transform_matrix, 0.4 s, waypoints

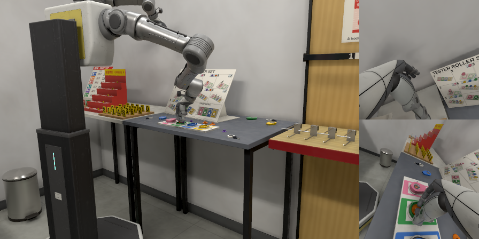R 395 -334 874, -9 6 -99, 57 82 0, 0, tips 18 40 123, 19 61 124, 7 48 73, -11 45 65. L 675 -41 1347, 0 0 -100, -100 0 0, 104, tips 9 10 133, 25 -112 135, 7 -113 135, -11 -113 131. Base. Camera -953 -1142 1196, 84 51 -19, 51 -86 -3
right matrix: -0.817 0.570 -0.091 0.395 0.567 0.822 0.060 -0.334 0.109 -0.003 -0.994 0.874; gripper: 0.000; thumb: 0.018 0.040 0.123; index: 0.019 0.061 0.124; middle: 0.007 0.048 0.073; ring: -0.011 0.045 0.065
left matrix: 0.001 -1.000 -0.002 0.675 -1.000 -0.001 0.002 -0.041 -0.002 0.002 -1.000 1.347; gripper: 0.104; thumb: 0.009 0.010 0.133; index: 0.025 -0.112 0.135; middle: 0.007 -0.113 0.135; ring: -0.011 -0.113 0.131
base: 0.000 0.000 0.000

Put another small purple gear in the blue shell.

right matrix: -0.816 0.570 -0.091 0.395 0.567 0.822 0.059 -0.334 0.109 -0.003 -0.994 0.874; gripper: 0.007; thumb: 0.017 0.033 0.123; index: 0.018 0.069 0.124; middle: 0.006 0.047 0.078; ring: -0.011 0.044 0.069
left matrix: 0.001 -1.000 -0.001 0.675 -1.000 -0.001 0.002 -0.041 -0.002 0.001 -1.000 1.347
